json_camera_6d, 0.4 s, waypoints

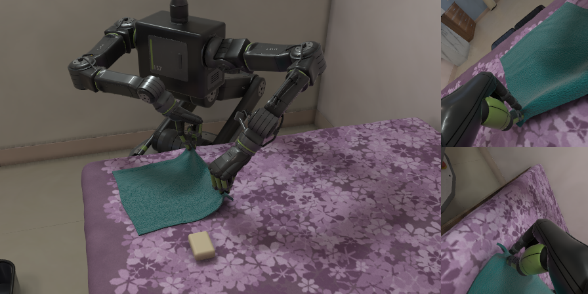R -90 -4 1504, 12 96 25, 92 -20 34, 0, tips 14 38 125, 16 53 126, 6 45 63, -10 43 56, -22 42 51. L 5 119 1311, -1 85 53, 91 -20 35, 0, tips 15 -34 125, 17 -48 125, 6 -45 63, -10 -43 56, -22 -42 51. Camera 861, 1 -84 -54
{"right": {"position": [-0.090, -0.004, 1.504], "rotation": [-0.372, -0.194, 0.908, 0.921, -0.198, 0.335], "gripper": 0.000, "thumb": [0.014, 0.038, 0.125], "index": [0.016, 0.053, 0.126], "middle": [0.006, 0.045, 0.063], "ring": [-0.010, 0.043, 0.056], "little": [-0.022, 0.042, 0.051]}, "left": {"position": [0.005, 0.119, 1.311], "rotation": [-0.404, -0.487, 0.775, 0.915, -0.202, 0.350], "gripper": 0.000, "thumb": [0.015, -0.034, 0.125], "index": [0.017, -0.048, 0.125], "middle": [0.006, -0.045, 0.063], "ring": [-0.010, -0.043, 0.056], "little": [-0.022, -0.042, 0.051]}}

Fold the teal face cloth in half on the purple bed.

{"right": {"position": [-0.139, -0.019, 1.471], "rotation": [-0.378, -0.198, 0.904, 0.918, -0.210, 0.338], "gripper": 0.000, "thumb": [0.019, 0.072, 0.107], "index": [0.024, 0.016, 0.105], "middle": [0.006, 0.045, 0.063], "ring": [-0.010, 0.043, 0.056], "little": [-0.021, 0.041, 0.052]}, "left": {"position": [-0.044, 0.104, 1.277], "rotation": [-0.410, -0.491, 0.769, 0.912, -0.207, 0.354], "gripper": 0.000, "thumb": [0.020, -0.071, 0.107], "index": [0.024, -0.016, 0.104], "middle": [0.006, -0.044, 0.064], "ring": [-0.010, -0.043, 0.056], "little": [-0.021, -0.041, 0.052]}}
